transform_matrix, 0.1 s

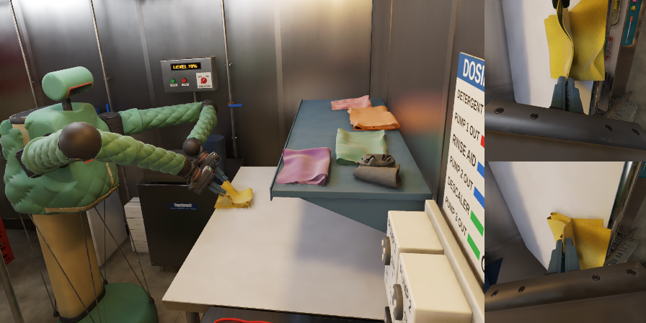R 763 -16 965, 71 25 -66, -62 -21 -75, 3. L 730 109 971, 74 -15 -66, -64 13 -75, 3. Base. Camera 1328 -1417 1646, -30 89 -34, 95 29 -8
right matrix: 0.331 -0.620 0.711 0.763 -0.944 -0.214 0.252 -0.016 -0.004 -0.755 -0.656 0.965; gripper: 0.003
left matrix: -0.203 -0.644 0.738 0.730 -0.979 0.135 -0.152 0.109 -0.001 -0.753 -0.658 0.971; gripper: 0.003
base: 0.000 0.000 0.000

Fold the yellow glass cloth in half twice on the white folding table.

right matrix: 0.331 -0.602 0.726 0.754 -0.944 -0.211 0.255 -0.017 -0.001 -0.770 -0.638 0.951; gripper: 0.000
left matrix: -0.203 -0.626 0.753 0.721 -0.979 0.138 -0.149 0.106 -0.010 -0.767 -0.641 0.956; gripper: 0.006
